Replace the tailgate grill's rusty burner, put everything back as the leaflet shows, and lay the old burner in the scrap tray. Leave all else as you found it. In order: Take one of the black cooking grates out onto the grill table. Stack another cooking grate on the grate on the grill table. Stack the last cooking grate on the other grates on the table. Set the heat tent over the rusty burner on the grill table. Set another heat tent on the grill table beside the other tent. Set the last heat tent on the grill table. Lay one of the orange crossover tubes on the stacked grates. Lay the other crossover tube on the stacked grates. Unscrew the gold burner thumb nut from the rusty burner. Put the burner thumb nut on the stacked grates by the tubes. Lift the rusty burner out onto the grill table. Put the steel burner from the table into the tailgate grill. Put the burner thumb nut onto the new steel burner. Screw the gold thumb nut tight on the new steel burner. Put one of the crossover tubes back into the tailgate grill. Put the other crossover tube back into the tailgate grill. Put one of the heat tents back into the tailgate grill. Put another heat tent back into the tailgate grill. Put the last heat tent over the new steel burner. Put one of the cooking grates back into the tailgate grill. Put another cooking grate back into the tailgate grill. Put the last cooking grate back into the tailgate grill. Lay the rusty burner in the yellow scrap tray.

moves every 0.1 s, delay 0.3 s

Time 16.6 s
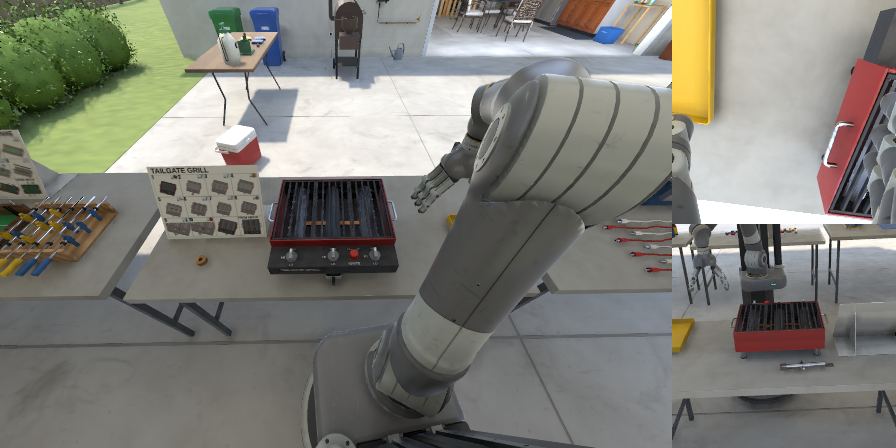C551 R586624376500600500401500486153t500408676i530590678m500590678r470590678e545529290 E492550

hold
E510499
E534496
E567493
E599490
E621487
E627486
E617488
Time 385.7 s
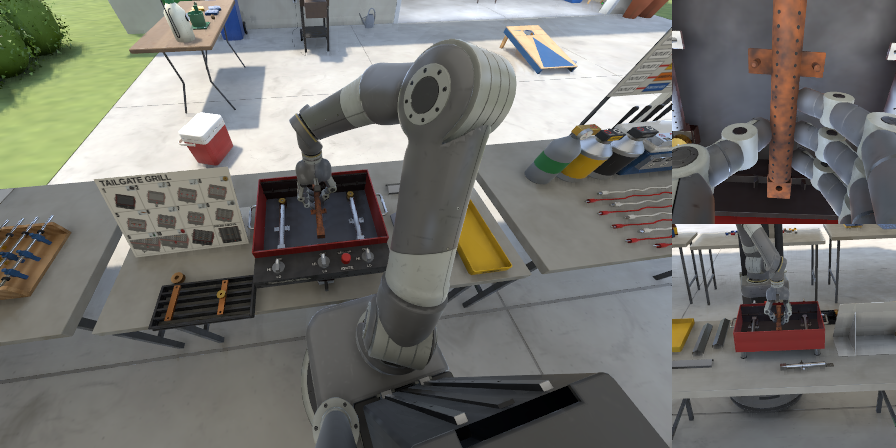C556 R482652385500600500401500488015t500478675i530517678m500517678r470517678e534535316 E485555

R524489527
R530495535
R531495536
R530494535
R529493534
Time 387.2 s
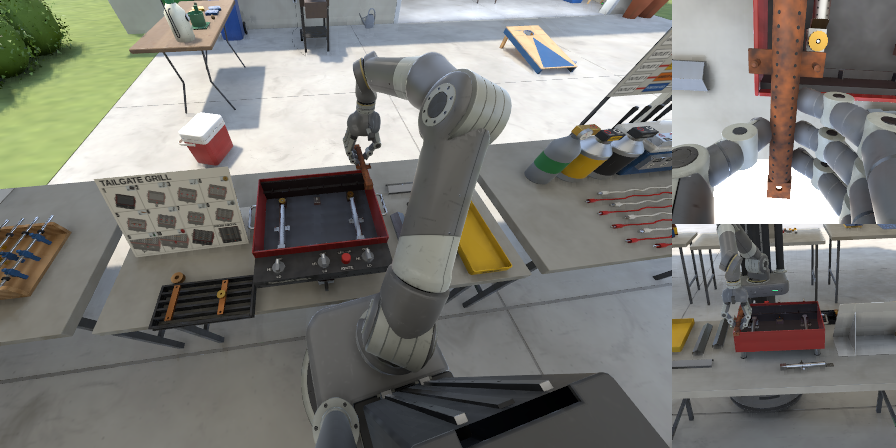C556 R527641429499600499401499488015t500478675i530517678m500517678r470517678e549552335 E485555

R525510521
R517520514
R514525511
R513525510
R507530506
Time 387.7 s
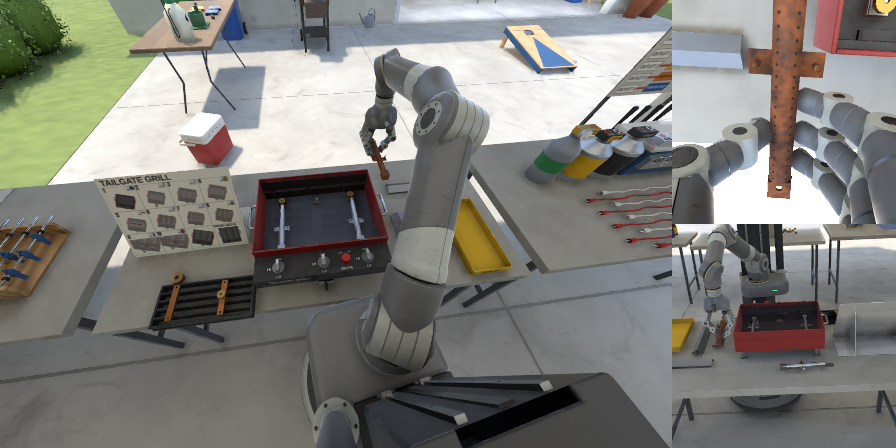C556 R542646442499600499401499488015t500478675i530517678m500517678r470517678e552564345 E485555

R501535502
R499539500
R501539500e508515506
R501539500
R500536501
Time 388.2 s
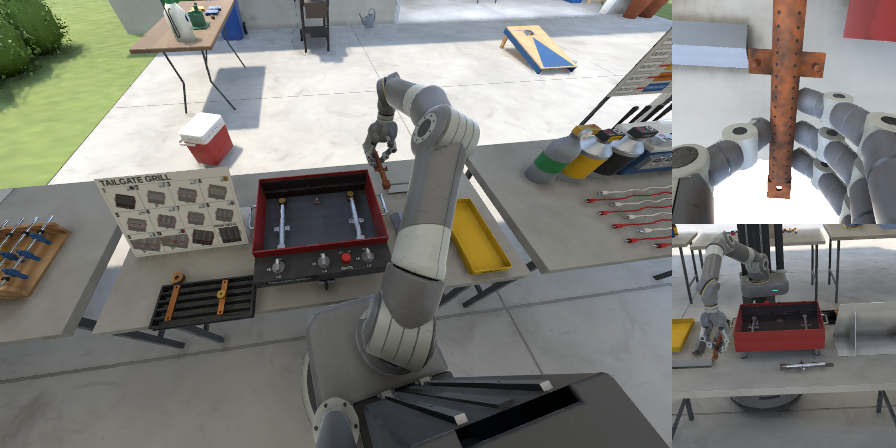C556 R545665445500600499401500488015t500478675i530517678m500517678r470517678e554572350 E485555

R499522500
hold
hold
hold
R500507499
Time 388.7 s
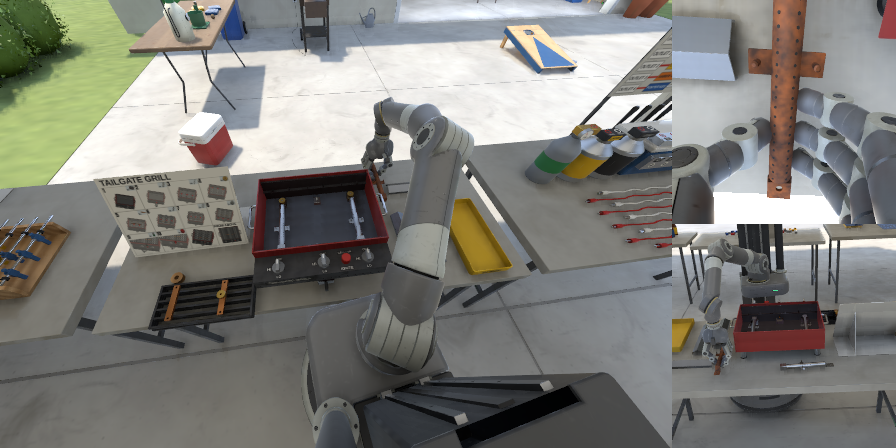C556 R545680445500600499401500488015t500478675i530517678m500517678r470517678e556578352 E485555

R500513499
R500516499
R499515499
R499513499
R500511500
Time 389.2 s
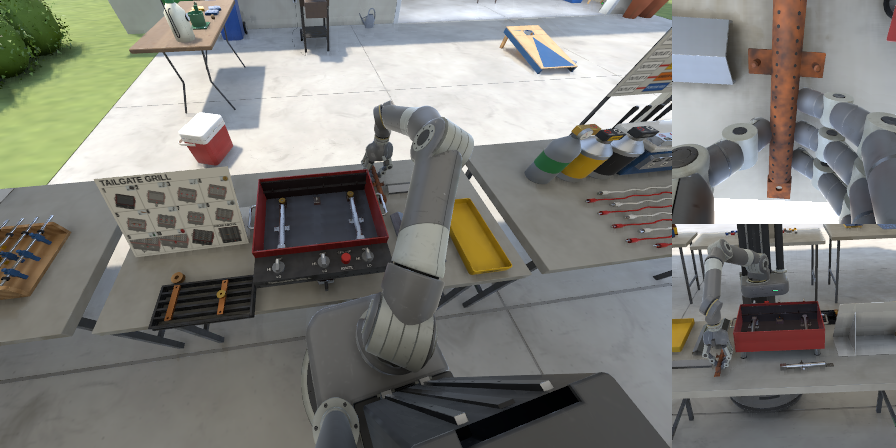C556 R545684445500600499401500488015t500478675i530517678m500517678r470517678e557580353 E485555

R500508500
R500505500
hold
R500500499
hold
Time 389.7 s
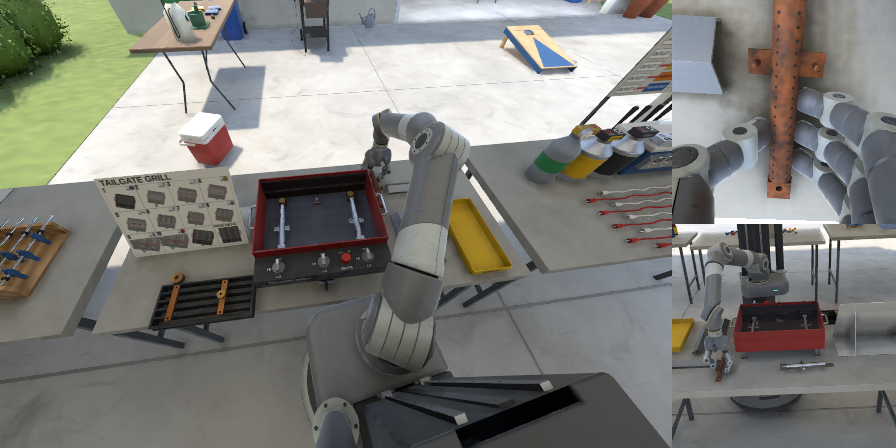C556 R545690445500600500401500488015t500478675i530517678m500517678r470517678e557583354 E485555

hold
R500500500t500525489i500485494m500487495r500487495
Rt500509497i500495498m500495499r500495499
Rt500499500i500501500m500501500r500501500
Rt500498500i500502500m500502500r500502500
Rt500497500i500503500m500503500r500504500
Rt500497500i500504500m500504500r500504500
Rt500487500i500515500m500514500r500515500
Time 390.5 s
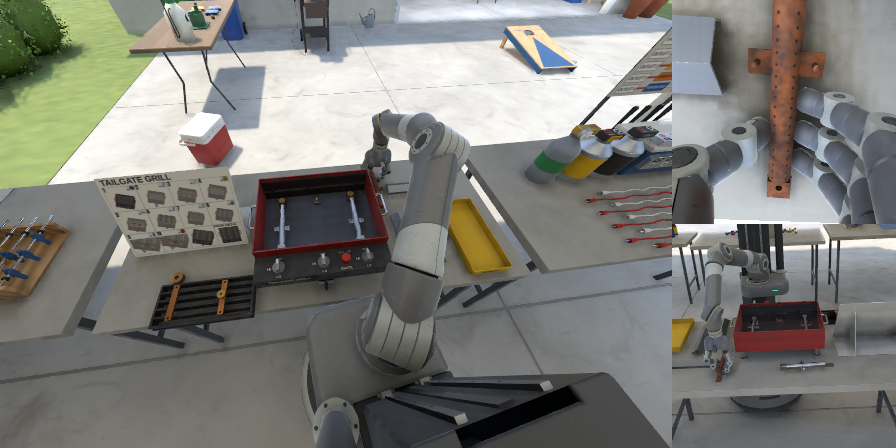C556 R545690445500600500401500488019t500476675i530518678m500518678r470518678e557583354 E485555

Rt500485500i500513500
R500501500t500485500m500510500r500513500
Rt500496500i500505500m500505500r500508500
Rt500502500i500503500m500503500r500506500
Rm500503500
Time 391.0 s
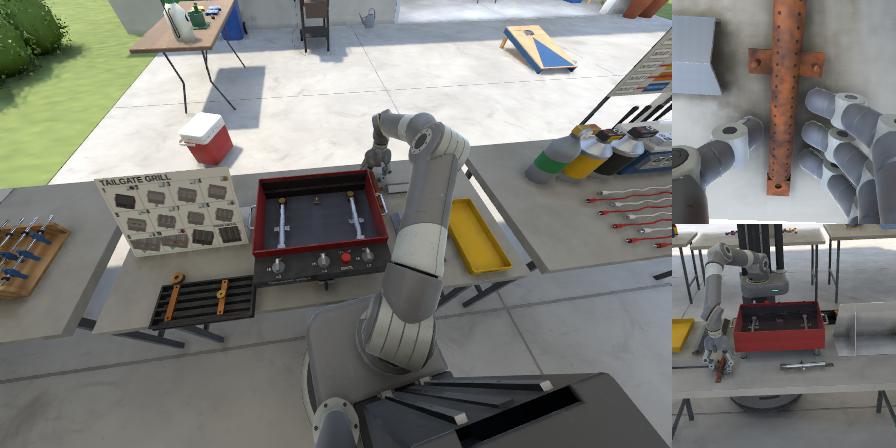C556 R545690445500600499401500488043t500465676i530531678m500530678r470531678e557583354 E485555

Rt500504500r500502500
Rt500507499i500497500m500497500r500497500
Rt500515496i500491499m500491499r500491499
R500500500t500521494i500487498m500487498r500487498
R501495500t500496501i500502500m500502500r500498500
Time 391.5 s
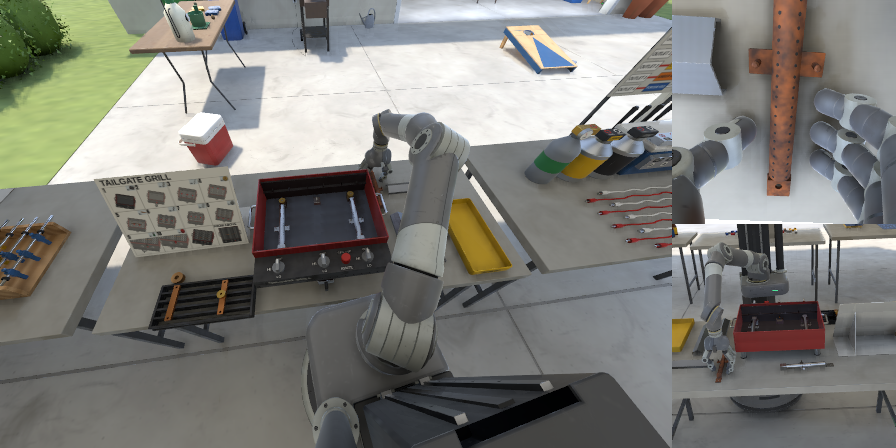C556 R545690445500600499401500488046t500464676i530534678m500534678r470537678e557583355 E485555

R501490499i500506501m500506501r500503501
R500487499
R500487500
R500487500
R499485500
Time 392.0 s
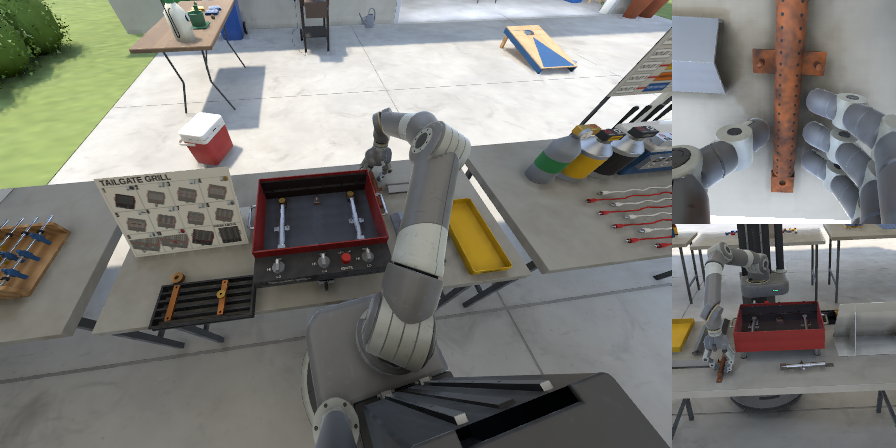C556 R545687445500600499401500488038t500469675i530531678m500531678r470531677e557581354 E485555

R499473501
R500460501i500501500m500501500r500501500
R500453501
R500453501e496485493
R499454501
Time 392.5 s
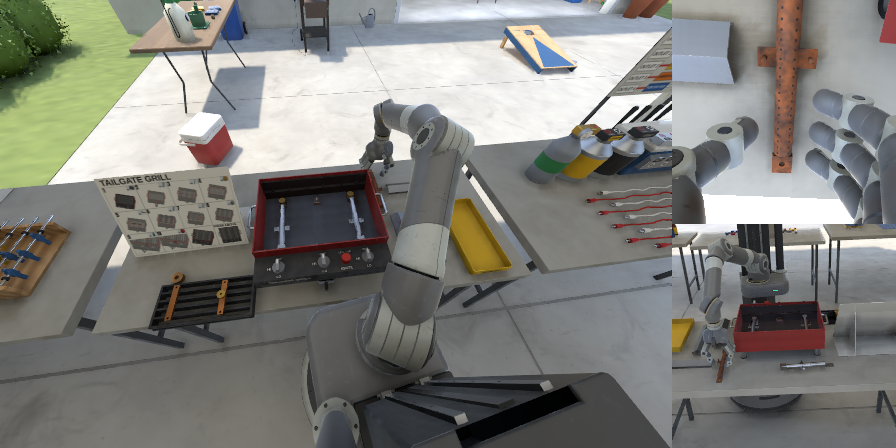C556 R545676445500600500401500488044t500465676i530532678m500532678r470532678e555575351 E485555

R497456500500499500500
R486468499500495500500
R475481498499490500500
R470487498499488500500
R470486498499488501500
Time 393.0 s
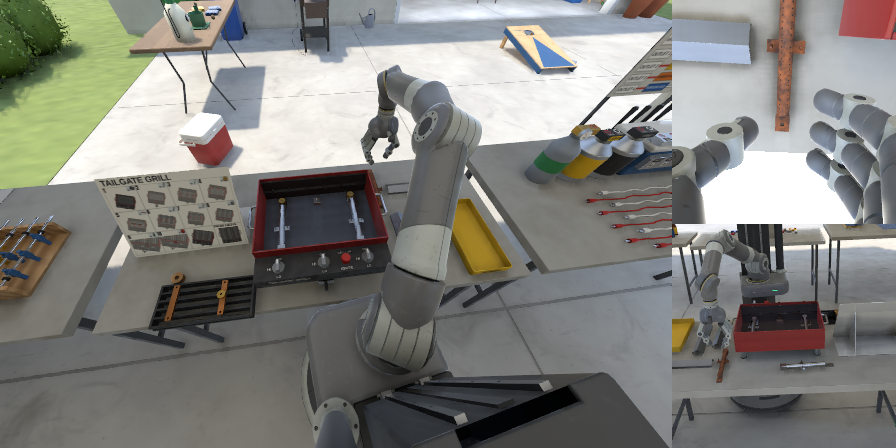C556 R544651445500600500401500486045t500465676i530533678m500533678r470533678e552567347 E485555

R471485498499488501500
R470486499500488501500
R468492497500487501500
R467497495499485501500
R467500495498484501500e490504504
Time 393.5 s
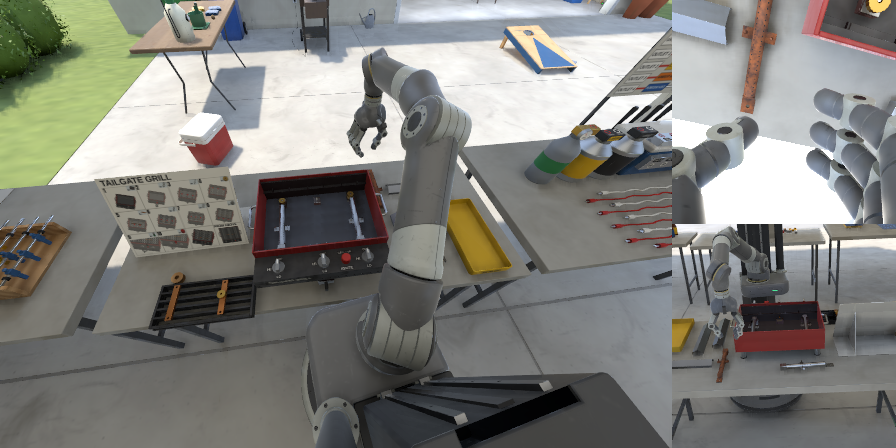C556 R527643444499600499407498464045t500465676i530533678m500533678r470533678e545565348 E485555

R467501495499485501500
R467500496499485501500
R467499496499484501500
R467500496499484501500
R468500495499485501500
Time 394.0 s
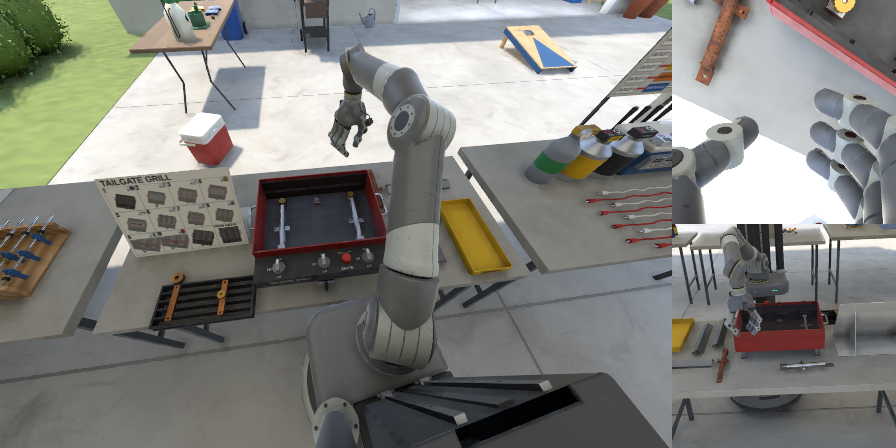C556 R509641442498600497421496439045t500465676i530533678m500533678r470533678e538566349 E485555

R467499496499485501500
R466499497499484501500
R466500496499484501500
R466501495499485501500
R466501496499485501500
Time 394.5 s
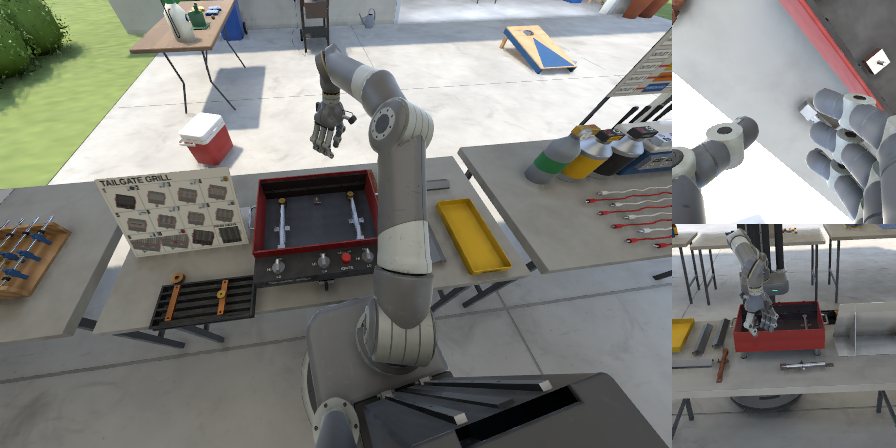C556 R490641440497600494443493418045t500465676i530533678m500533678r470533678e528569352 E485555

R468501496499485501500
R476500497499489501500
R484500497499493500500e491512504
R488501498499494500500e500516507
R491501499500495501500e506517509
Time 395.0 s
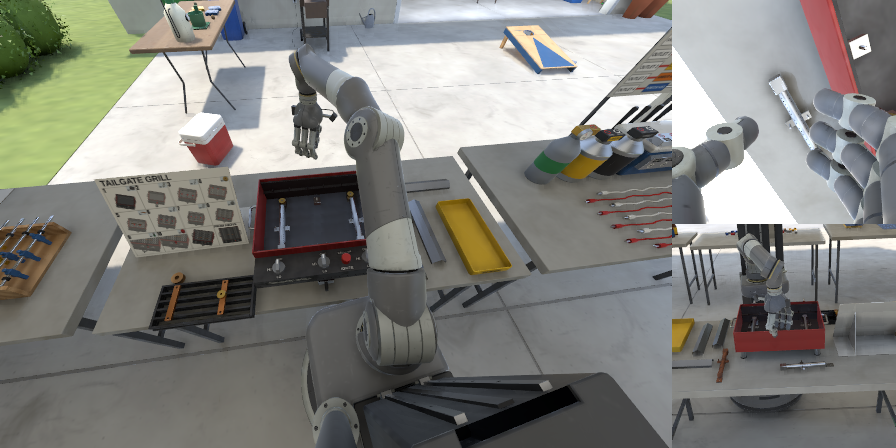C556 R472641437498600491469491405045t500465676i530533678m500533678r470533678e516575354 E485555

R494499500500497501500e507515507
R497499499
Re503504502
R499500499
hold
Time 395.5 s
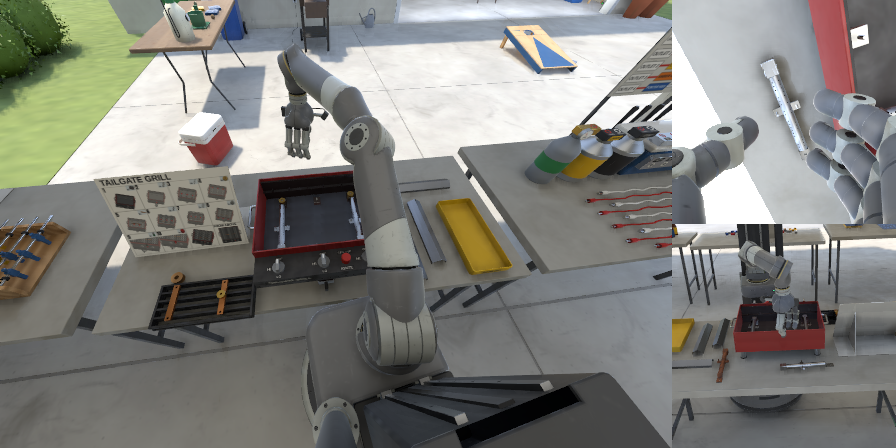C556 R467641437498599490478490403045t500465676i530533678m500533678r470533678e518582358 E485555

hold
R494500499501512499500
R489500498502525498500
R486501498502529498500
R487501498502529499500
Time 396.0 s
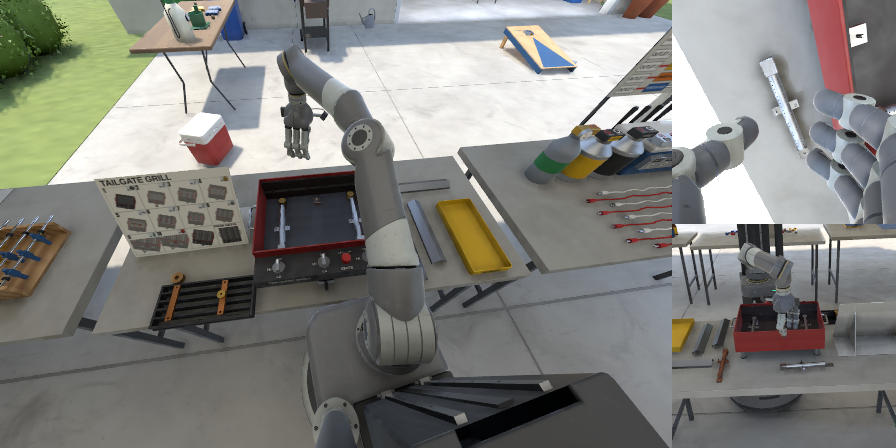C556 R466641436498599490475490404045t500465676i530533678m500533678r470533678e518582358 E485555

R487501498501529499500
R487499498501529498500e494502500
R486500499502529498500
R487501499502530498500
R488500498502529498500
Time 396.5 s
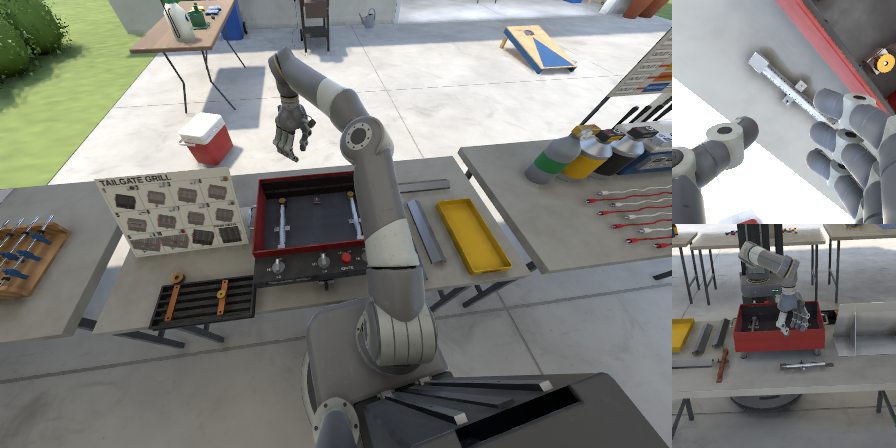C556 R459642436497600494428494431045t500465676i530533678m500533678r470533678e515582358 E485555

R487501498502529499500
R487501498502529499500
R487501498501529499500
R487502497500529499500i500499500m500499500r500499500e488507500
R488504498500529499500
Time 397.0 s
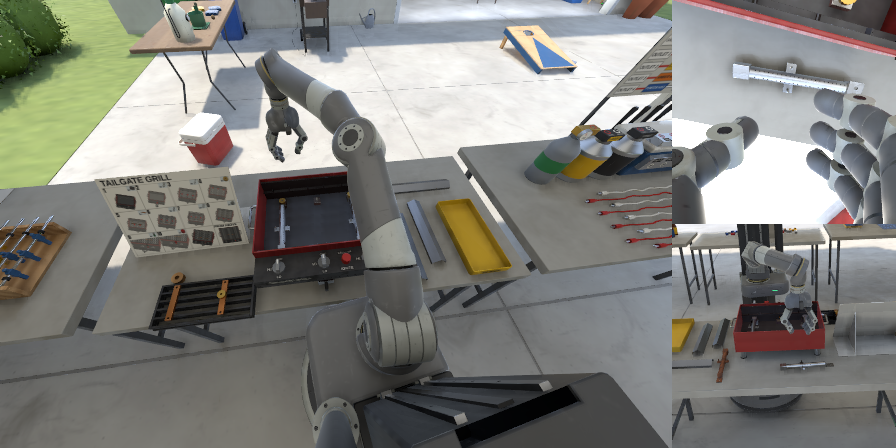C556 R452642435499600499402499481045t500465676i530533678m500533678r470533678e511581357 E485555

R489505500500529500500
R489505500501529500500r500501500
R489505499501529500500t500504500i500498500m500499500r500499500
R489505499500529500500t500500501i500500501m500501500r500501500
R488504499500529501500t500504499i500498500m500498500r500498500
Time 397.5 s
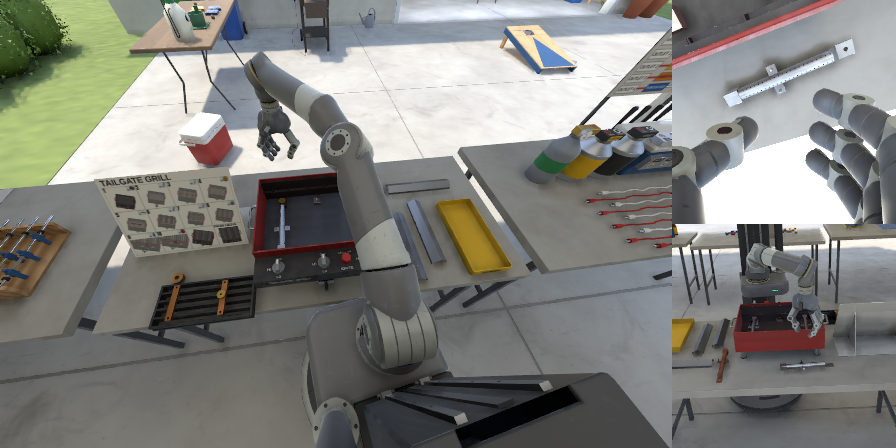C556 R445644434500600499407500537044t500465676i530532678m500532678r470532678e504584356 E485555

R488504499500529500500t500499500i500499500m500499500r500499500
R489503500500529500500i500499500
R489504500500528500500t500499500r500501500
R490505499500528500500r500499500
R489504498500527500500
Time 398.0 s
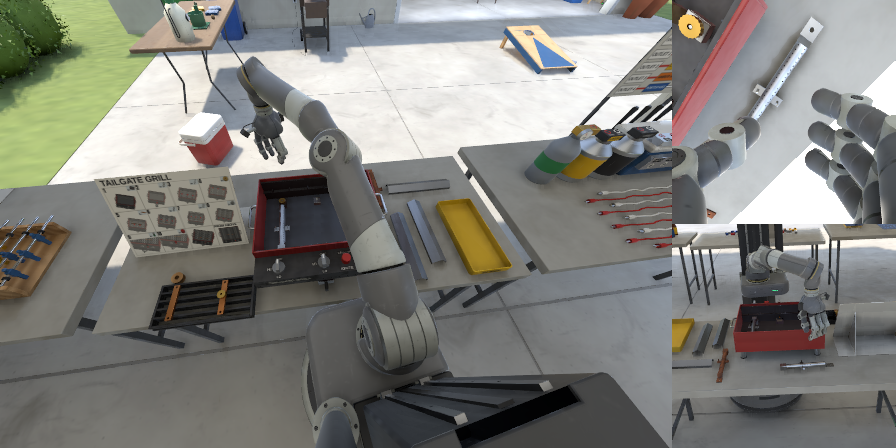C556 R439646433500600499442501581041t500467676i530531678m500531678r470532678e496588355 E485555

R493502499501517500500t500501500
Re502503502
hold
hold
hold
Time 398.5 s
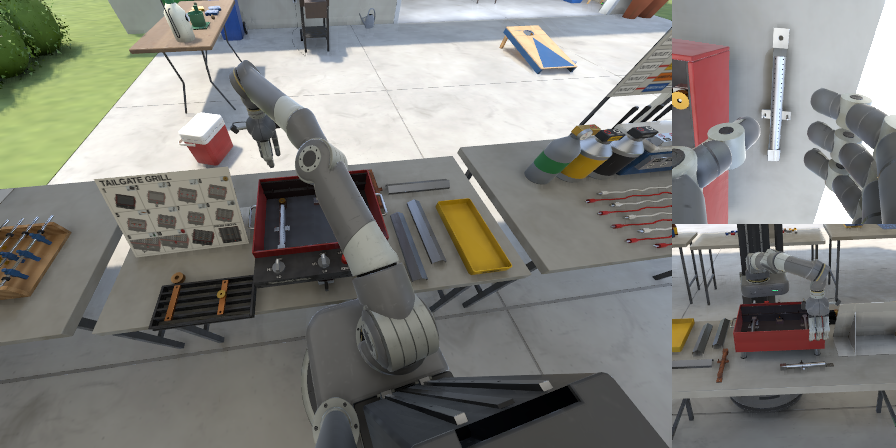C556 R434648433500600500481500598041t500467676i530531678m500531678r470531678e492592354 E485555

R500518500499500500500
R500537500498500500500
R499545501497500500500
R498541500498500500500
R499533498499500500500
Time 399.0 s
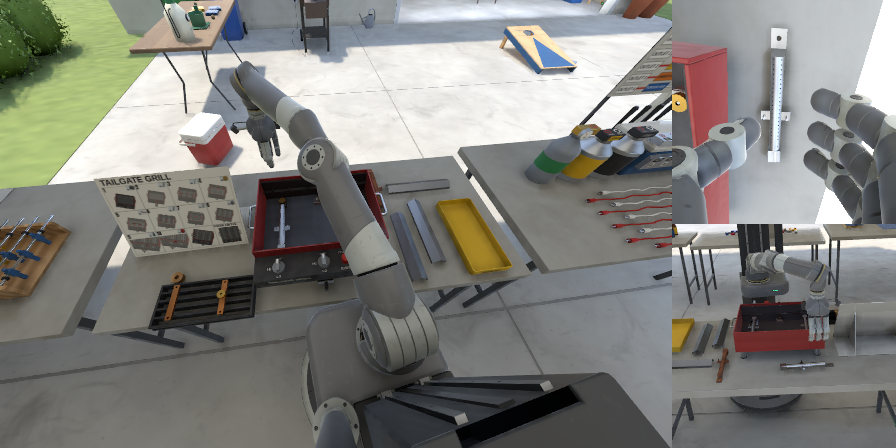C556 R434653433500600499481501598041t500468676i530531678m500531678r470531678e493595356 E485555

R500525497499499500500
R501522498499500500500
R501522499498500500500i500499499r500501500
R501522499m500499500r500499500
R500520499499500500500
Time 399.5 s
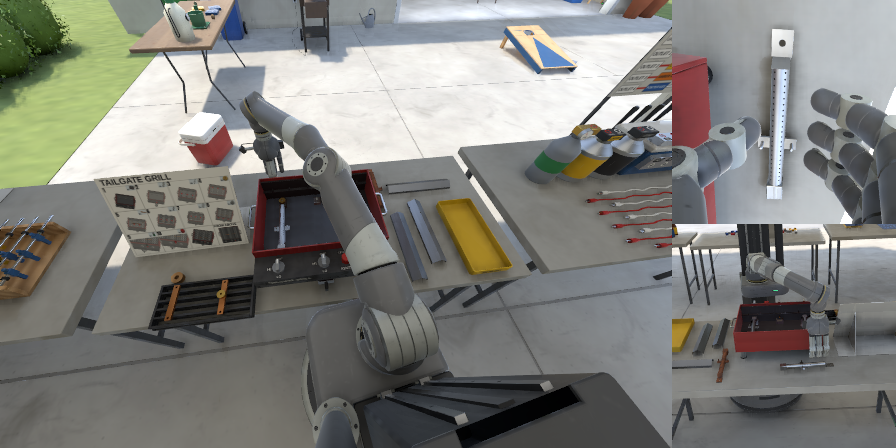C556 R434672432501600495480505598041t500468676i530531678m500531678r470531678e494602358 E485555

R500512499
hold
hold
hold
R498510499
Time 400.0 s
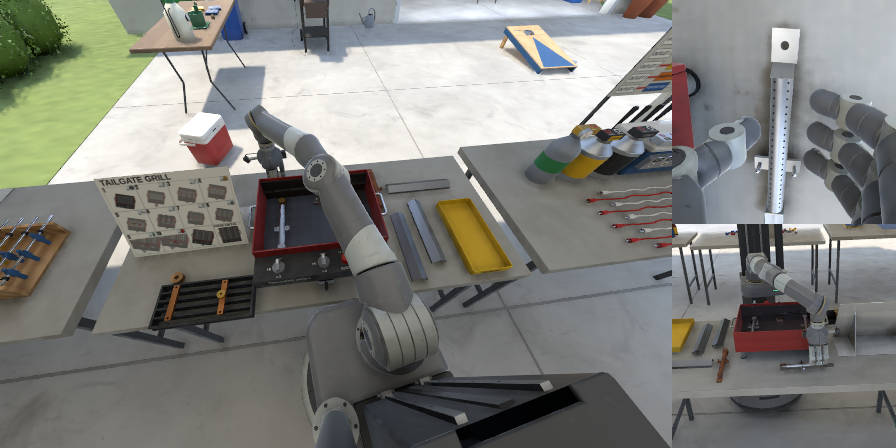C556 R434682431501600493481507598040t500468676i530530678m500530678r470530678e494607359 E485555

R497519497i500501500r500501500
R498518498501500500500t500505499i500498500m500498500r500498500
R500511500502500500500t500503500m500497500e510503504
R501506501504500501500t500504500i500496500m500496500r500496500
R500504502506500501500t500503501i500496501m500496501r500496501
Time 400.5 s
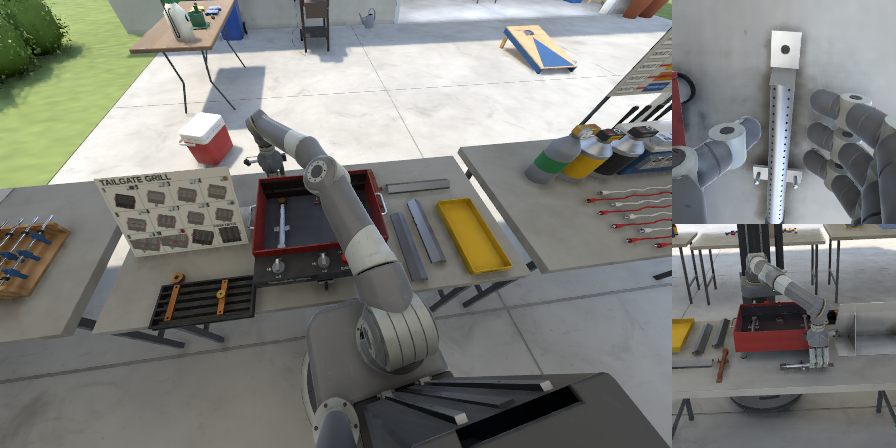C556 R433687430501600493481507598040t500468676i530530678m500530678r470530678e494609359 E485555

R500501500504500501500t500503499i500499500m500499500r500499500
Rt500515495i500494498m500494498r500494498
Rt500524490i500489496m500488496r500489496
Rt500522492i500489497m500488497r500488497
Rt500515495i500490498
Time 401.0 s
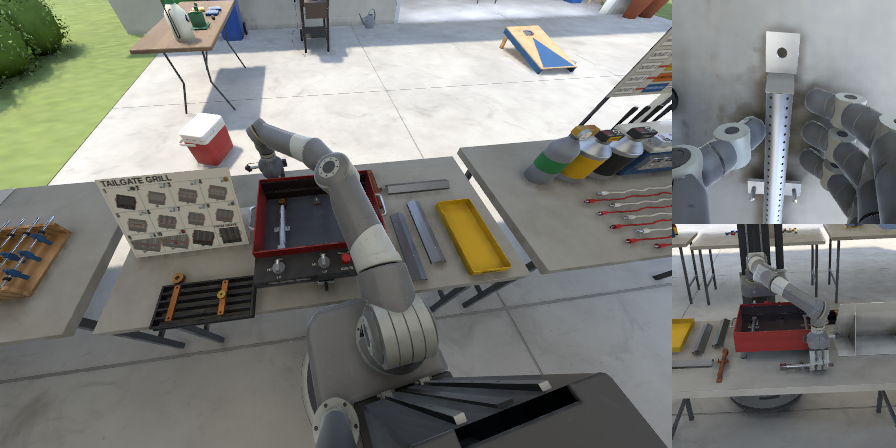C556 R433691431500600500481500598030t500472675i530526678m500526678r470526678e501607362 E485555

Rt500522490i500484495m500485495r500487496
Rt500524488i500483494m500484494r500486495
R500500500t500526487i500482494m500482494r500485495
Ri500482494r500485495
hold
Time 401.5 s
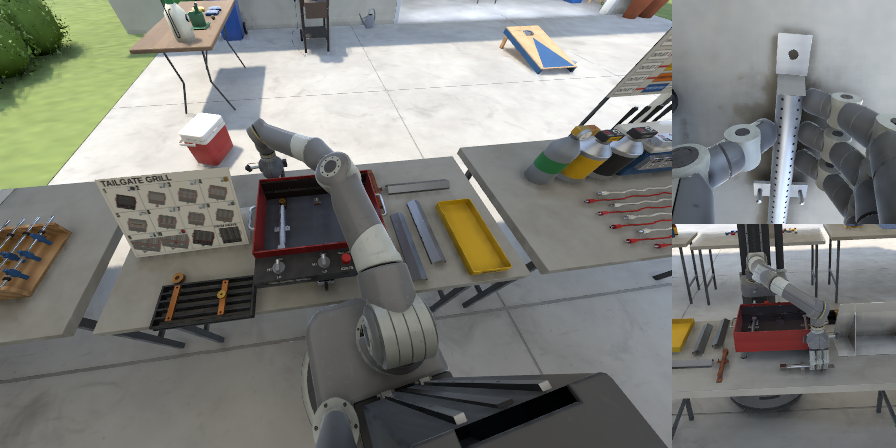C556 R433691431500600500481500598015t500482673i530521677m500520677r470520676e501607362 E485555

hold
R500498500
R501496500
R501494500
R500492500
R500490500
R500489501
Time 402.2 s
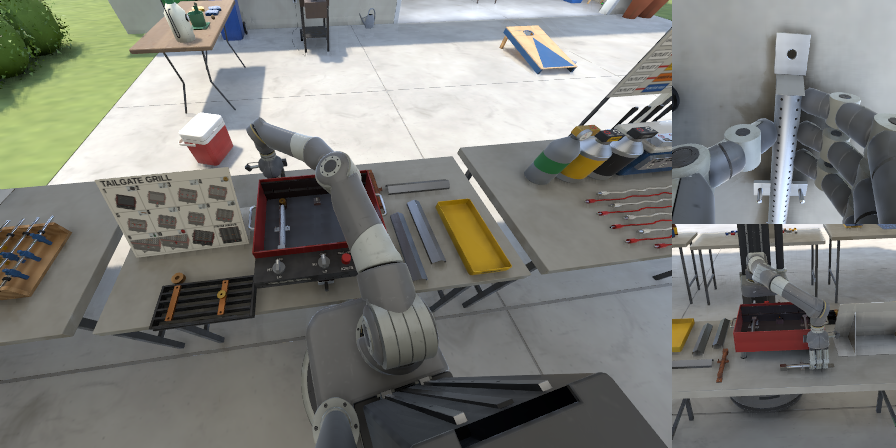C556 R433689431500600500481500598015t500482673i530521677m500520677r470520677e501607361 E485555

R500492501
hold
hold
hold
hold
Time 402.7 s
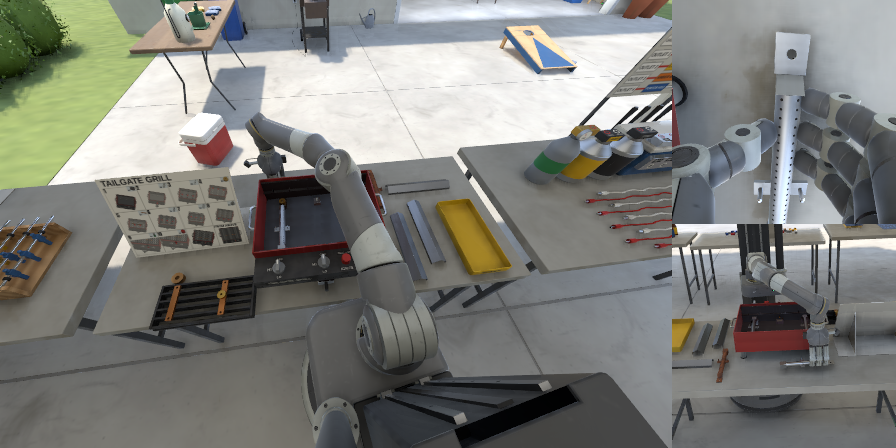C556 R433686431499600500481500598015t500482673i530521677m500520677r470520677e501605361 E485555

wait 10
Rt500525488r500484494
hold
hold
hold
R501491500500500499500
R501483500
R500480501
R500480502
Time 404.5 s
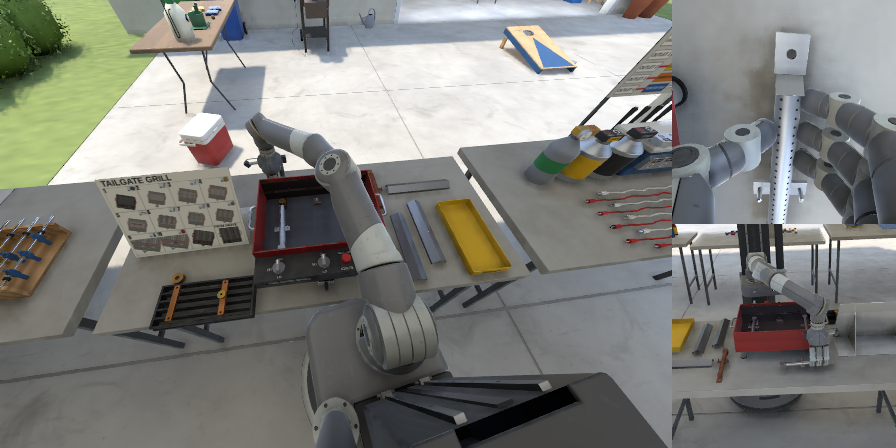C556 R433685431500600499481501598015t500482673i530521677m500520677r470519677e501604361 E485555

R500475501
R500469500
R500466499
R501468499
R502468500e495491495
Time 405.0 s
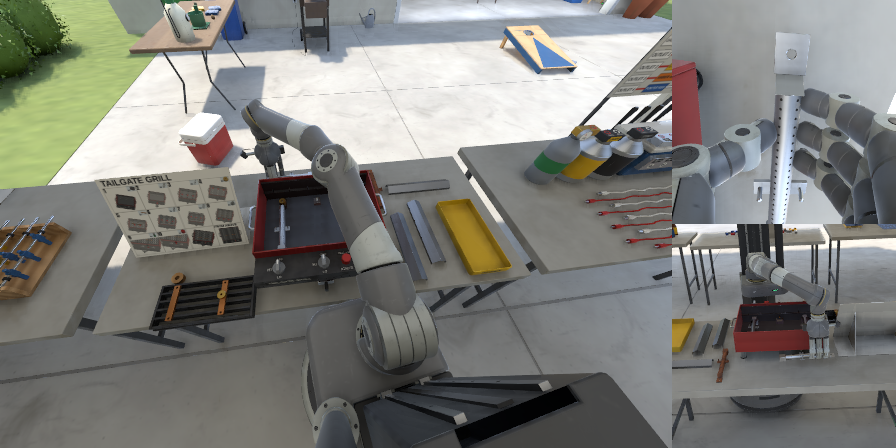C556 R433671432500600500481500598015t500482673i530521677m500520677r470519677e499598359 E485555

R501467500
R500467500
R500469498500501499500
R507475492500506499500
R514480485501511499500
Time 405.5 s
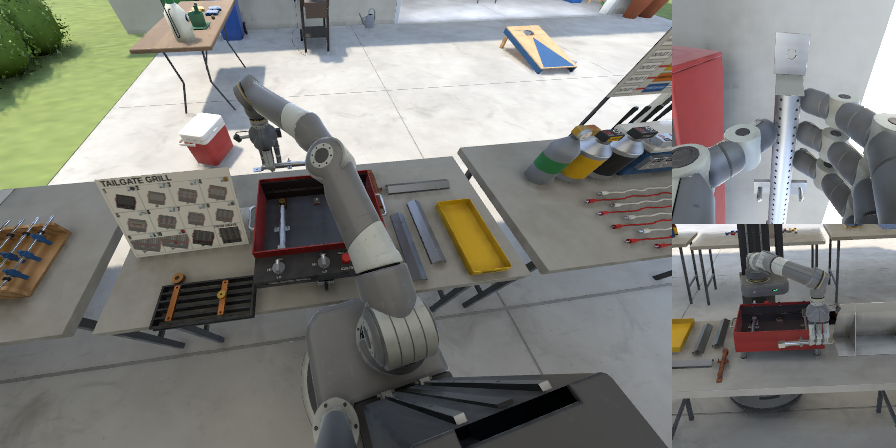C556 R433653432500600500481500598015t500482673i530521677m500520677r470519677e495592356 E485555

R518486483501515499500
R517494483500517500500
R516499484500517500500
R518500484500517500500e531488498
R518499484500517499500
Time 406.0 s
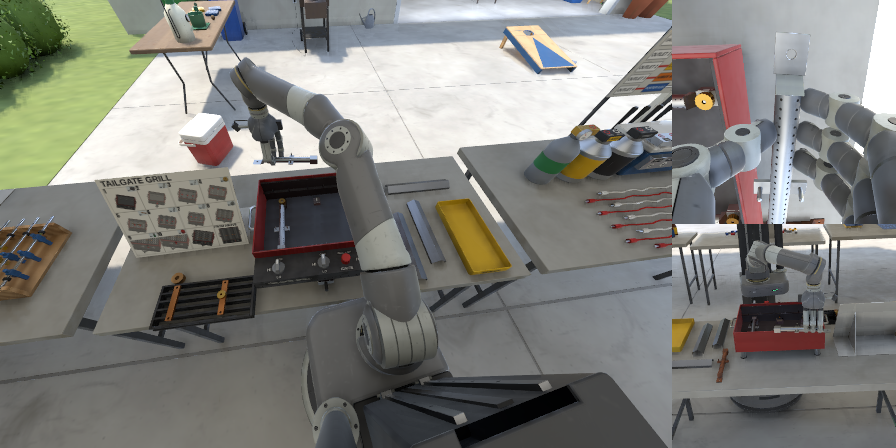C556 R440644425500600501503499600015t500482673i530521677m500520677r470519677e509579355 E485555

R517500484500517499500
R517498485500517500500
R518498485500518500500
R518498485500518499500
R517499484500517499500e522491495
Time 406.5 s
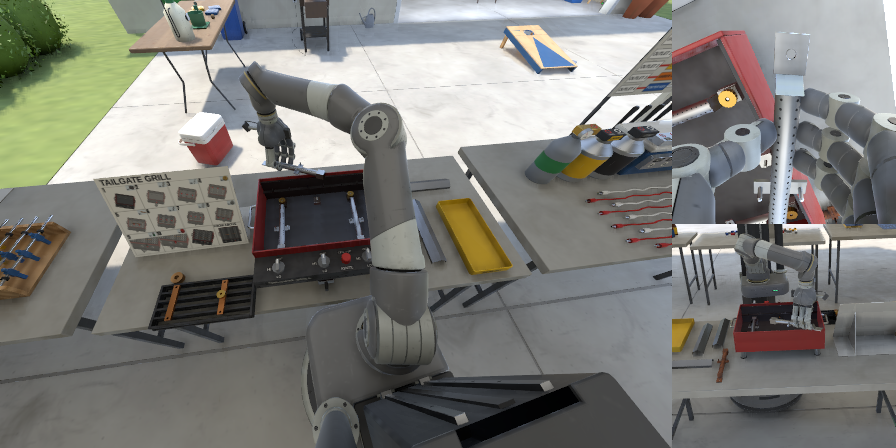C556 R449644416501600502535498594015t500482673i530521677m500520677r470519677e525571353 E485555

R518499485500517499500
R518499486500517499500
R516499485500517500500
R516499485500517500500
R517499486500517499500
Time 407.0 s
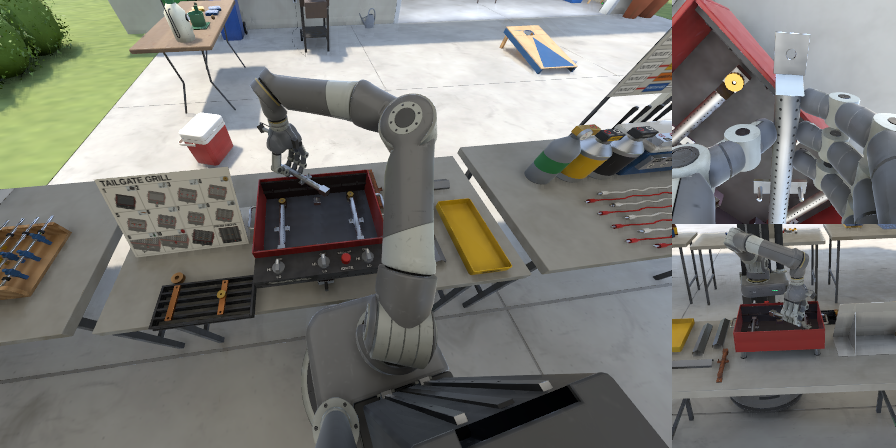C556 R459644408502600503564496576015t500482673i530520677m500520677r470519677e537565349 E485555

R517498485500517499500
R517499484500517499500e517493490
R518499485500517500500
R517500486499518500500
R517500486499518499500
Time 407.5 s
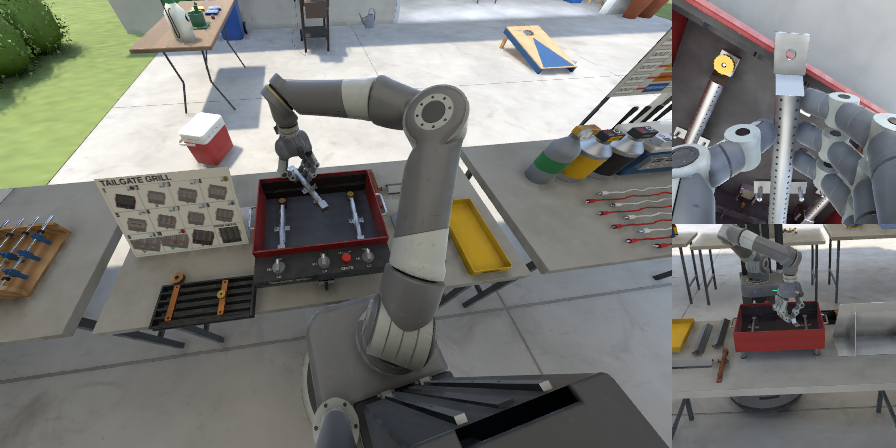C556 R468643399504600504586495551015t500482673i530520677m500520677r470519677e547559343 E485555

R516502487500514499500
R515505488500510500500
R514507490499509500500
R513508490499508499500
R509513492499506499500e509503499
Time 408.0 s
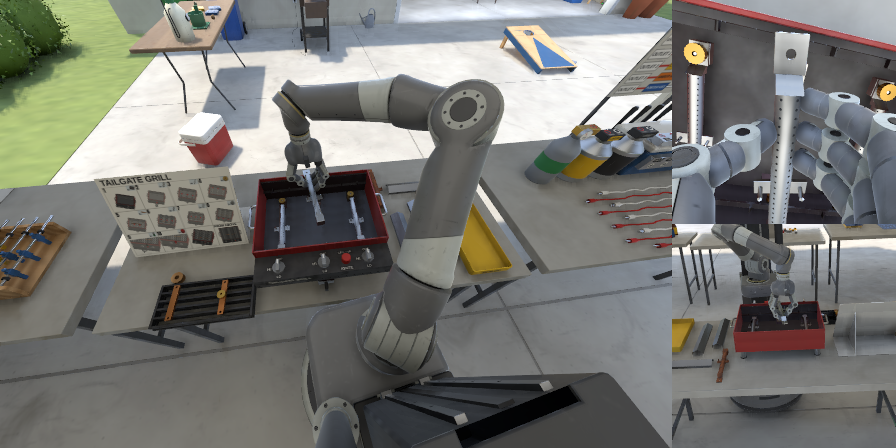C556 R477645392505600503597495524015t500482673i530520677m500520677r470519677e555555336 E485555

R503521495
R500526499
R499527500
R499522500
R500515501e503509507
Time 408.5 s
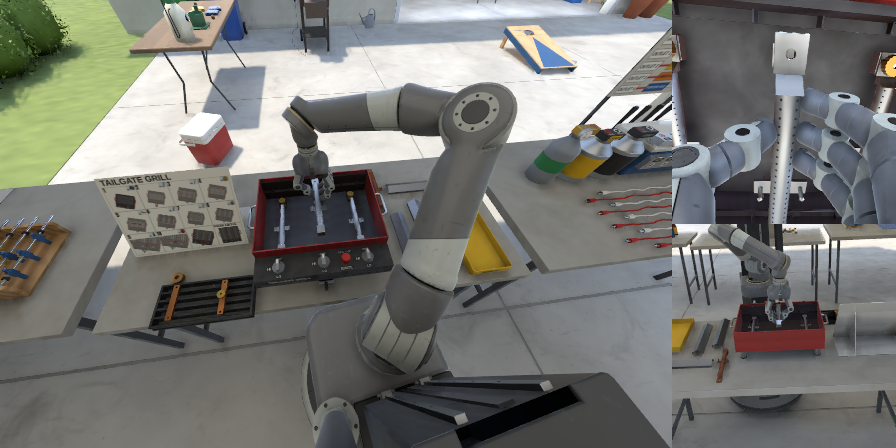C556 R481654389506600502599494515015t500482673i530520677m500520677r470519677e558557337 E485555

R500511500
R500511499t500525489m500483493r500484493
R500508499
hold
R500499500500500501500
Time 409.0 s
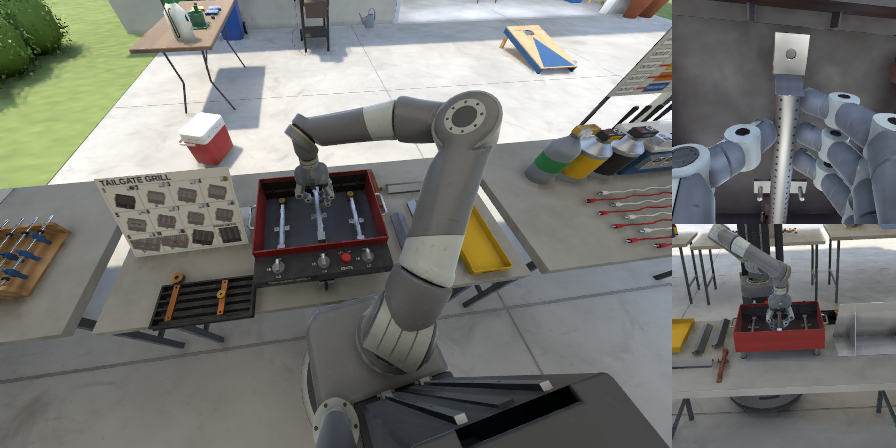C556 R481664389506600502599494515015t500482673i530520677m500520677r470519677e558561341 E485555

R500499500
hold
R500501501
R501503503
R502504503500500500500
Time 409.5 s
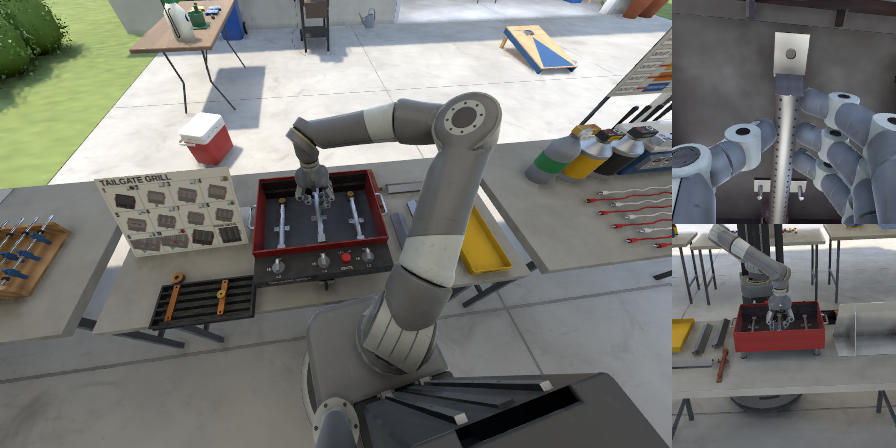C556 R481665389505600502599495515015t500482674i530520677m500519677r470519677e558562341 E485555

R501505500501500500500
R501505499
R500504500
R500503500
hold
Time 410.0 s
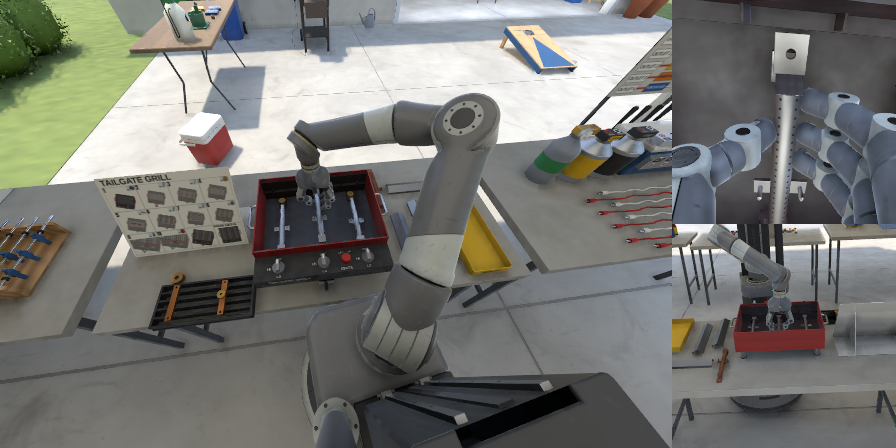C556 R481667390505600504599495515015t500482674i530520677m500519677r470518676e558563342 E485555

R500499499501500500500
hold
hold
R500499500499499500500
R500499499
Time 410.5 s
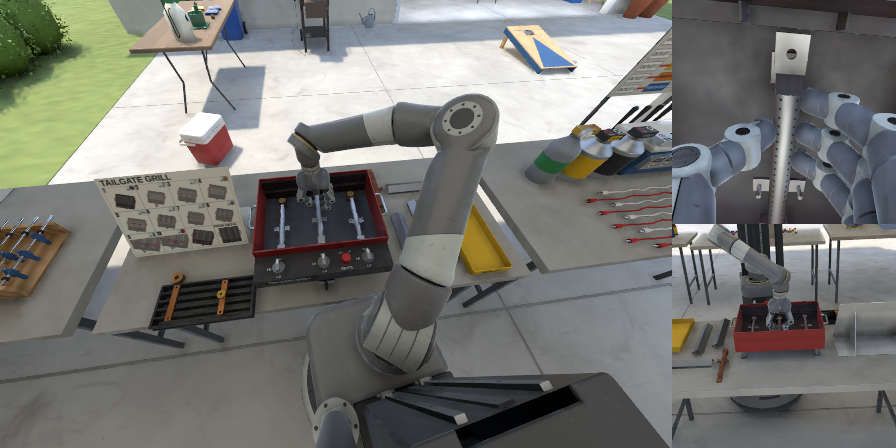C556 R481668389505600504599495514015t500481674i530520677m500519677r470518676e558563342 E485555

R501499497499499501500
R501499495t500526487r500486494
R501500494
R501500495
R501500495499499499500
